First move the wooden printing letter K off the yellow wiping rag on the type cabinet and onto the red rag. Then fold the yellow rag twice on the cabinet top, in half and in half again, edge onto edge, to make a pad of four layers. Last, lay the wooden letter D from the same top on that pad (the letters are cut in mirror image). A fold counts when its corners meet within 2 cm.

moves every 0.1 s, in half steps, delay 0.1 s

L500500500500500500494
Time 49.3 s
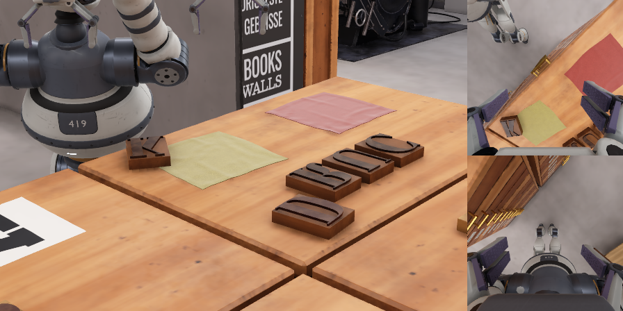C522 R410599644500600500400500499120e349566657 L497594644500600500600500501120e440564666

R492500499 L495504490
R477500498 L485510476500498500482
R456500499 L470518452500494500500
R433500498 L457526430500492500495e484506498
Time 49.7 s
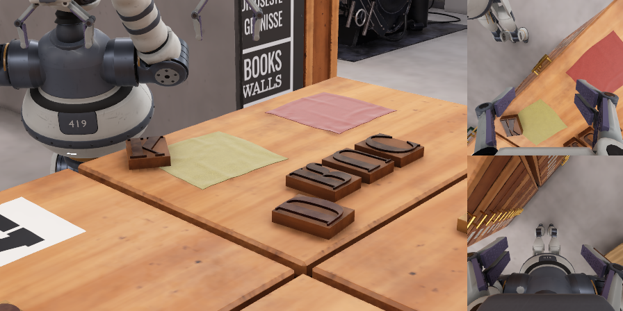C522 R407599644500600500400500499120e347566657 L495595641500600500600500502102e439565665

R416500498 L451530415500492500500e489500507
R405498499 L445532409500492500500e494498504
R405498499 L442534406498492499500e497504497
R410498498 L440536405496492501500e496510486
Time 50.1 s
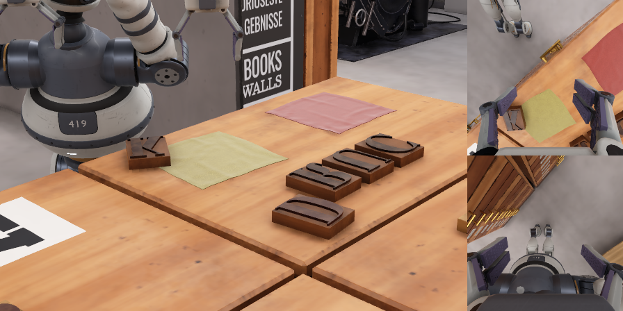C522 R390599644501600500400501499120e332568659 L485601624500600502600500508098e437566665

R426500500 L440536405496494501500
R445500500 L440536405497494501500
R469500498 L443538404497494501500
L444538404497494501500
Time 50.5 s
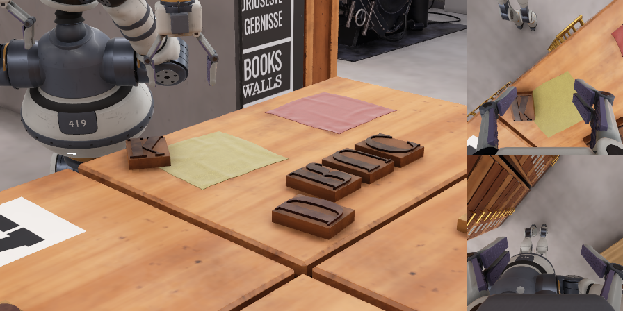C522 R377599643501600500400501499120e319571661 L473608605501600501599499513098e437570659

R498500499 L446536407497494501500e530534456
L448532412
L456526425495496502500
L468520446
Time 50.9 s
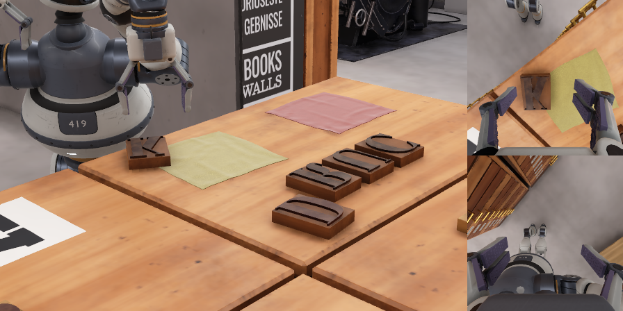C522 R376599643500600500400500499120e318572662 L462615588501600502599499516098e442578649

L483510471
L494504487
hold
hold
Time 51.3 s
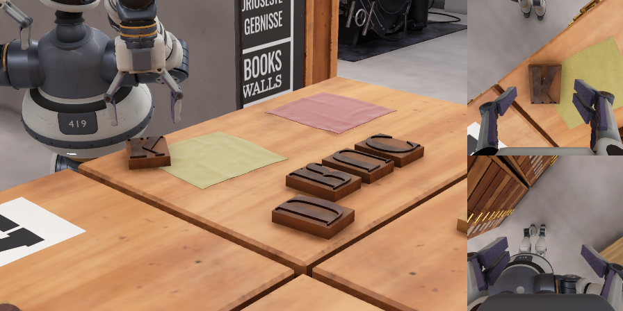C522 R376599643500600500400500499120e318571662 L459618582500600500598500517098e447583645

hold
L501516490
L502534484
R500500500 L502552484
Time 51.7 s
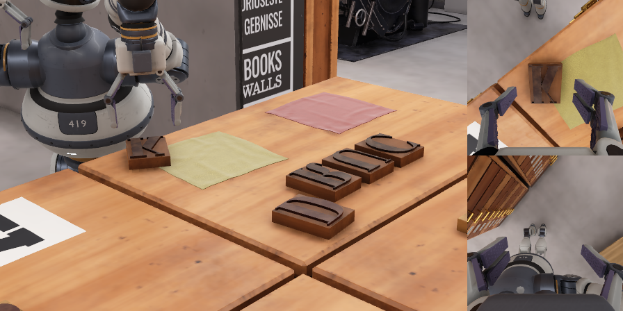C522 R376599643500600500400500499120e318571662 L459619581500600500599500517098e447583644

L501556490500498500500
L502552494
L501542498
L500522500
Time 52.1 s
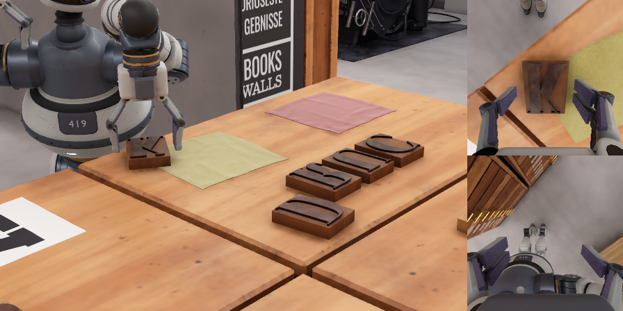C522 R376599643500600500400500499120e318571662 L460630579500600500598500518098e444586643

L500508500
hold
L500500500500500500462
hold
hold
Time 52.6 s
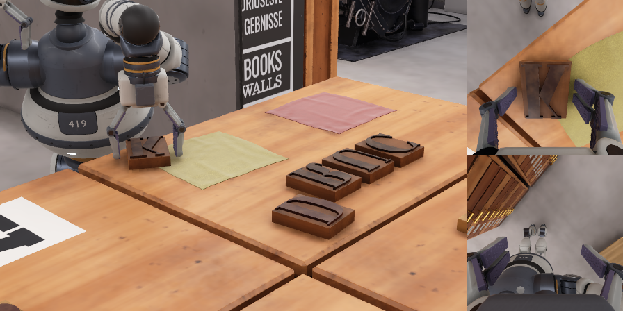C522 R376599643500600500400500499120e318571662 L460632579500600500598500518098e442586643

hold
hold
hold
hold
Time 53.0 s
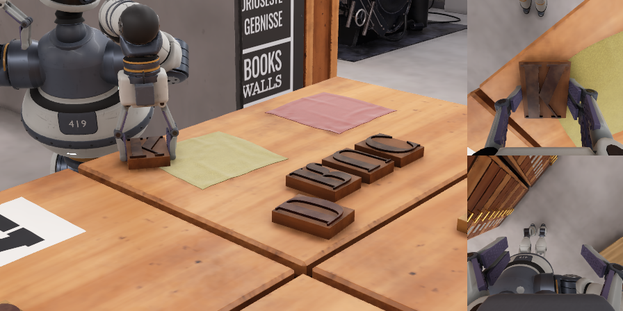C522 R376599643500600500400500499120e318571662 L460632579500600500598500518073e442586644

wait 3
L504482501500506500500
L511462506500512500500
L526448517500520500500
L544450532500524500500
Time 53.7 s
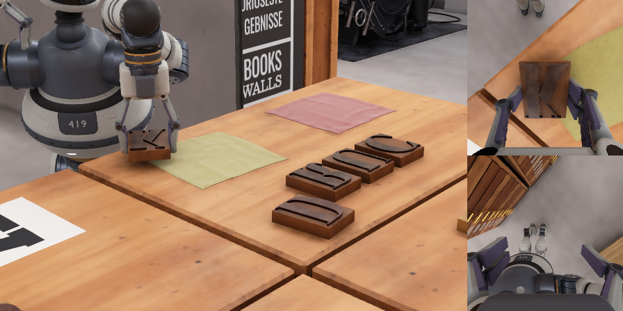C522 R376599643500600500400500499120e318571662 L461627580500600500599500512073e444585644

L568466549500528500500
L585484559501528498500
L595496567501530498500
L597498568503530499500
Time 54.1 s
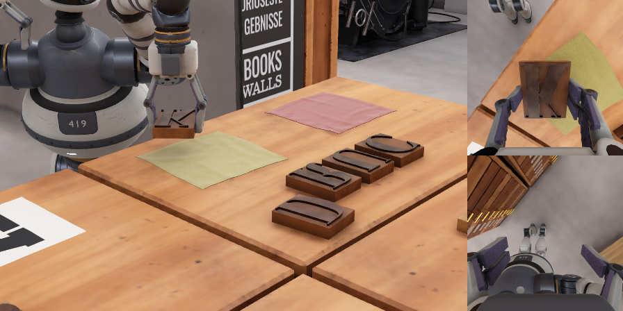C522 R376599643500600500400500499120e318571662 L475622590499600499600501493073e446577649

L597500568503530499500
L595500567501530498500
L597500568501530498500
L597498568501530498500e540478520
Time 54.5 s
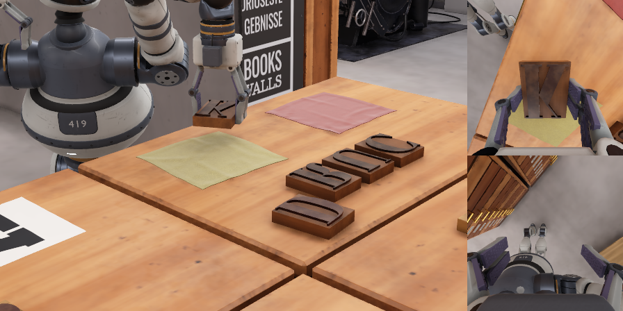C522 R376599643500600500400500499120e318571662 L494622603499600499596501472073e452570655

Re500504494 L599500568501530496500e534492506
L597500568501530496500e531504496
L597502568503530499500e536512489
L597500568503528499500e543514485
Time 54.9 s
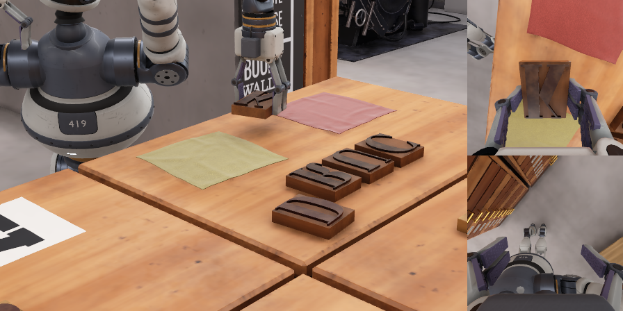C522 R376599643500600500400500499120e318572661 L514622617499600499588500452073e459567658

L598498566501528498500e550516486
L597500568501530498500e555522488
L596500565501530496500e565518497
L595504567501530496500e571512510
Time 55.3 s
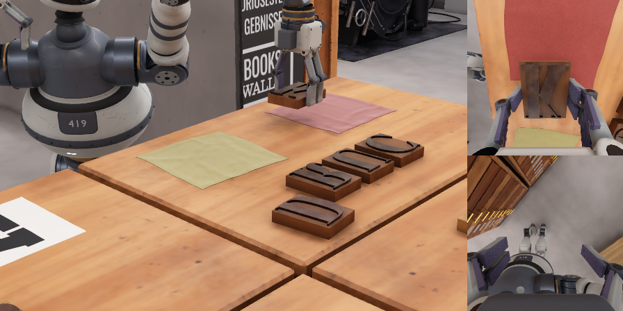C522 R376599643500600500400500499120e318572661 L533621630499600499576501435073e470570655

L580518556501524498500e561514507
L563532543501518498500e547518499
L539540527
L521538514
